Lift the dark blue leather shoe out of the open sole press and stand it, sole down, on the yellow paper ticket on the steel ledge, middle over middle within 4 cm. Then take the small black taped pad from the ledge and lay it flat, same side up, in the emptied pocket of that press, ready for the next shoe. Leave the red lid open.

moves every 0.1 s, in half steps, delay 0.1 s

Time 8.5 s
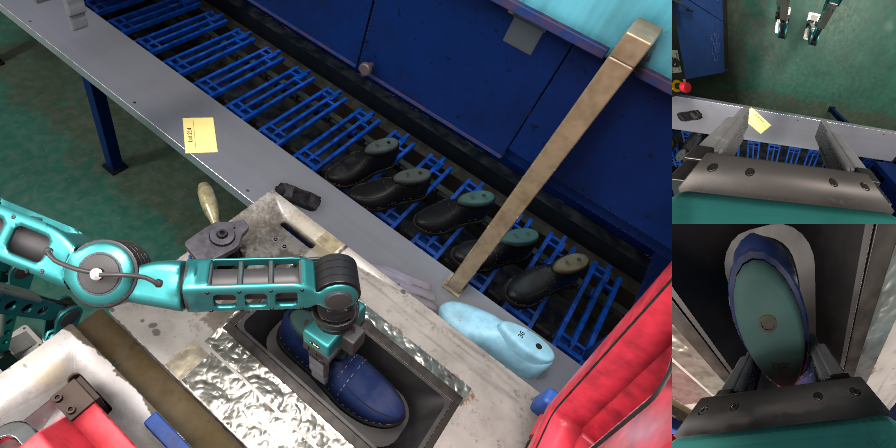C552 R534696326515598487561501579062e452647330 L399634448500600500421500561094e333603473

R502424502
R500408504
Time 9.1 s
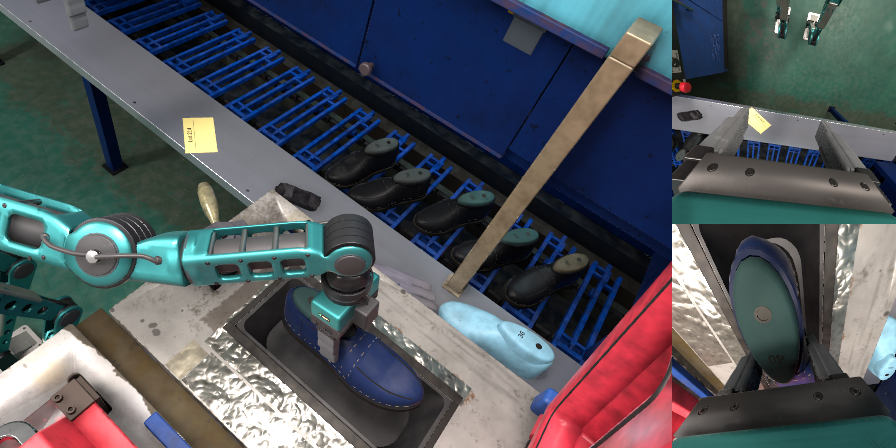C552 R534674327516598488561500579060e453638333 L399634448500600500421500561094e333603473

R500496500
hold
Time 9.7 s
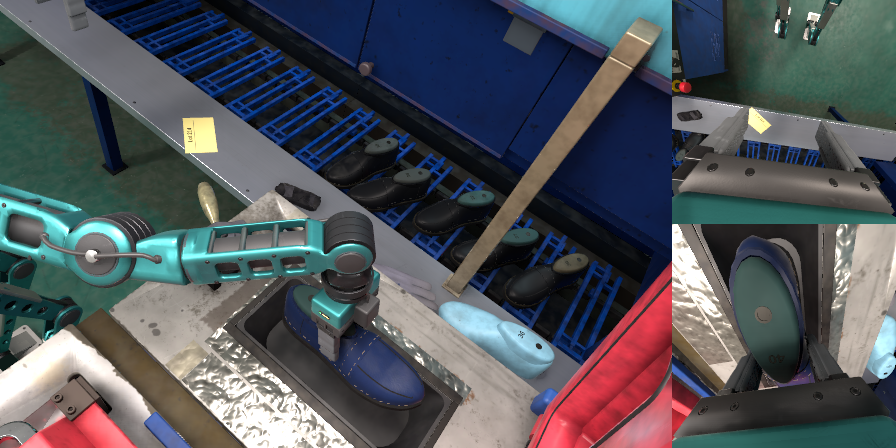C552 R534674327516598488561500579060e453638333 L399634448500600500421500561094e333603473

R497486550
R495480580
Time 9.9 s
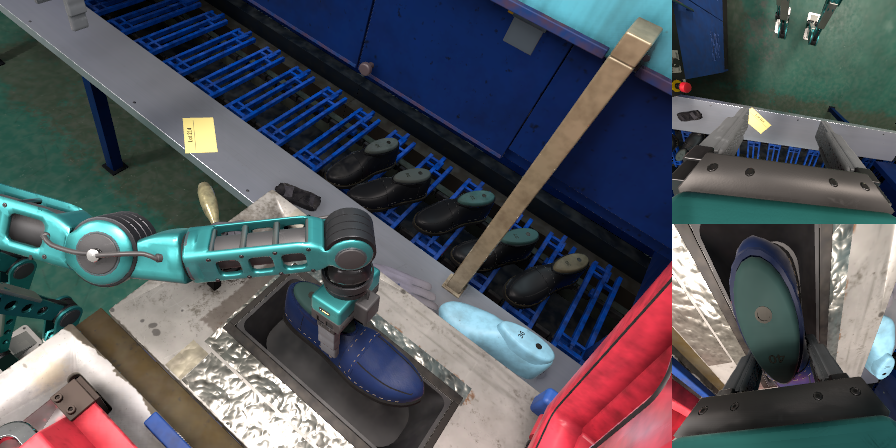C552 R534673332516598488561500579060e453638335 L399634448500600500421500561094e333603473

R490476597
R484476603
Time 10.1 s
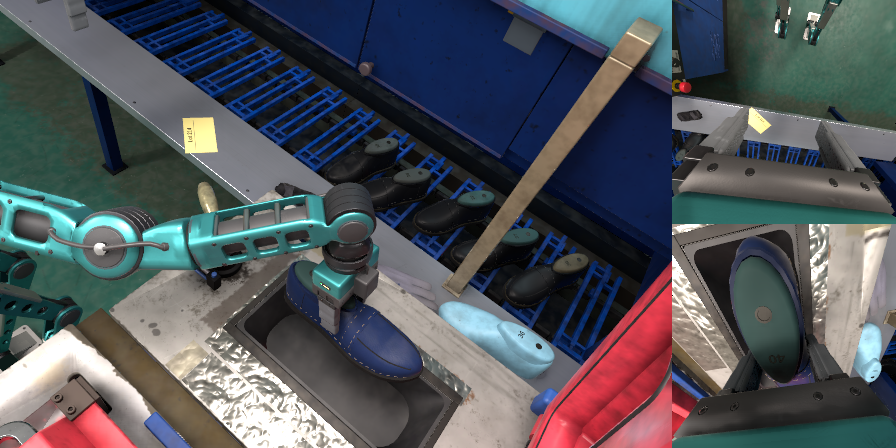C552 R533672339516598488561500579060e454638336 L399634448500600500421500561094e333603473

R476478606e501504524
R470482602
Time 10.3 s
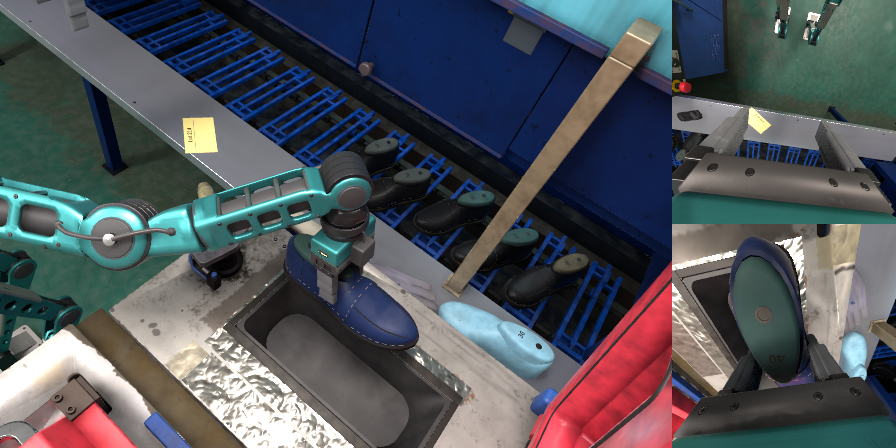C552 R532670351516598487561500579060e454639340 L399634448500600500421500561094e333603473

R466484598
R460488598
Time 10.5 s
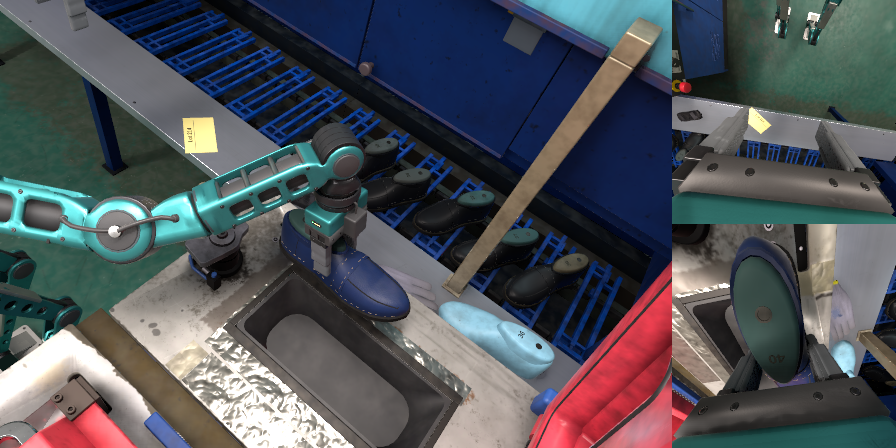C552 R527668365516598487561500579060e455640344 L399634448500600500421500561094e333603473

R453492595e501506520
R447494593
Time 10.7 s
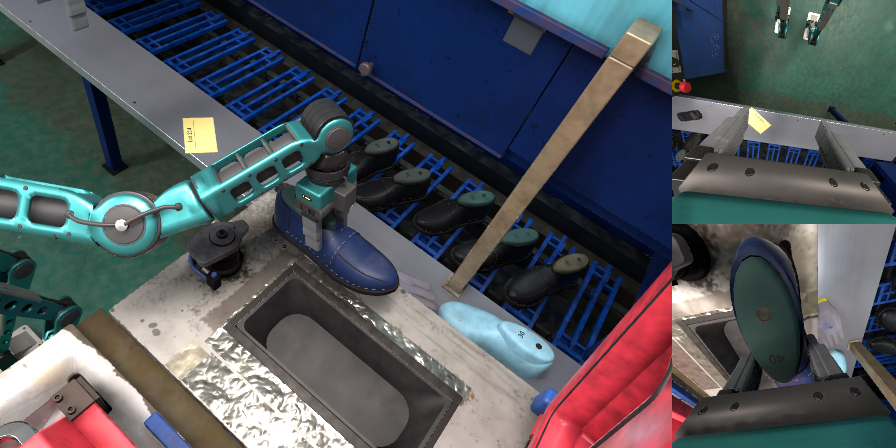C552 R524668374516598487561500579060e455641346 L399634449500600500421500561094e333603473

R443496591
R441496590e501498524
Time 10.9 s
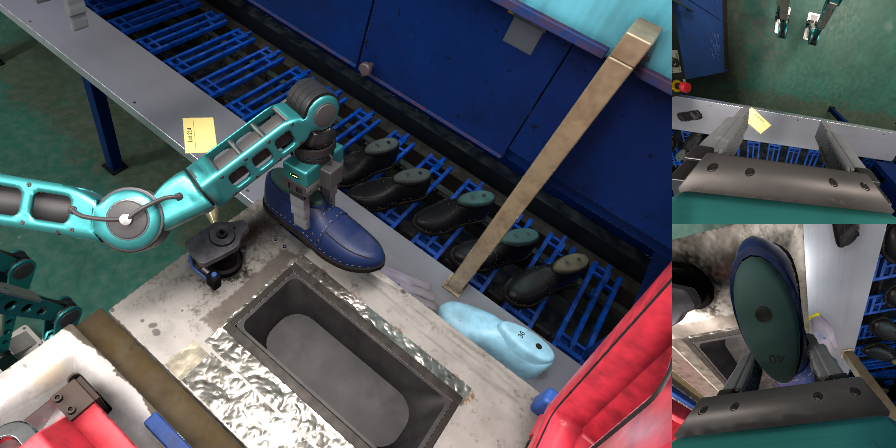C552 R516668387516598487561500579060e455643350 L399634448500600500421500561094e333603473

R441498586e501484518
R435496582e501480518
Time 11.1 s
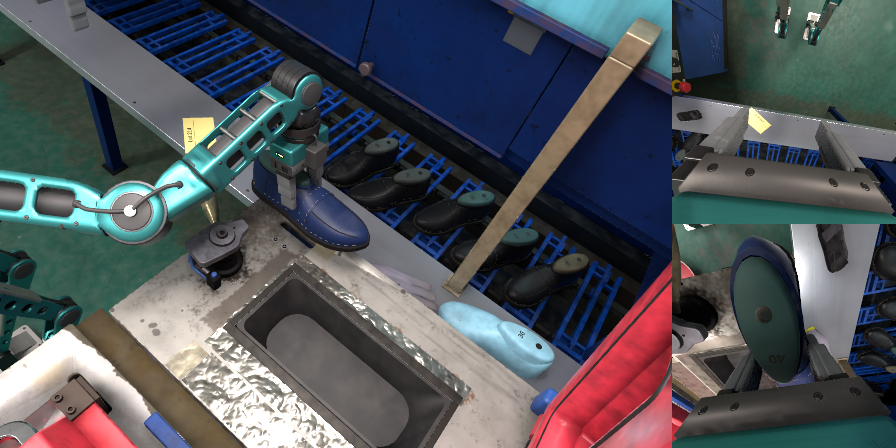C552 R510668396516598487561500579060e455641352 L399634449500600500421500561094e333603473

R427494580e499482516
R422498577e501478520
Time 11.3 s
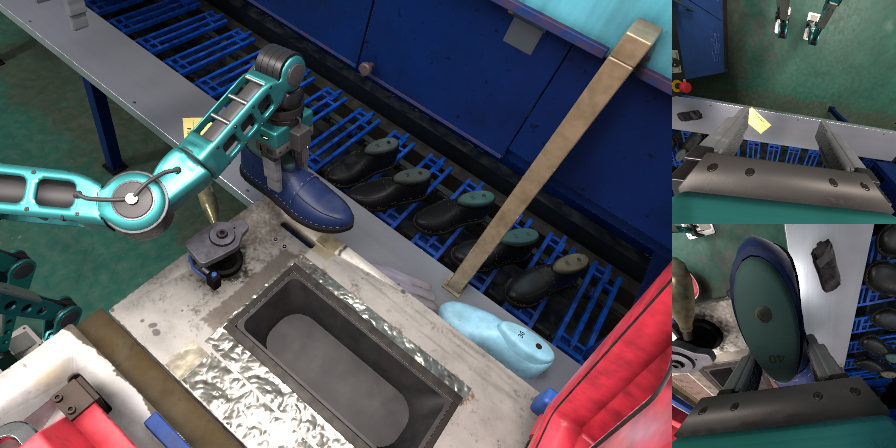C552 R502668405516598487561500579060e455640354 L399634449500600500421500561094e333603473

R422502575e501480522
R422504573e498476528 Le500500500
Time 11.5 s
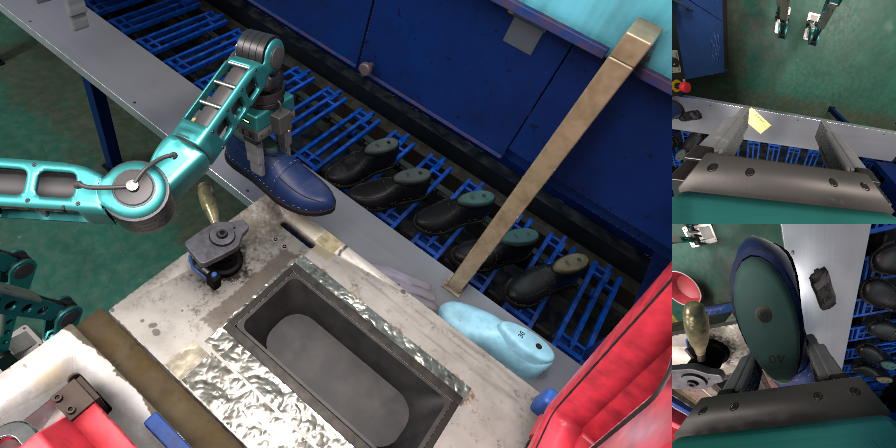C552 R496669412516598487561500579060e455638355 L399634449500600500421500561094e333603473

R420504575e494468536
R420502577e490464543
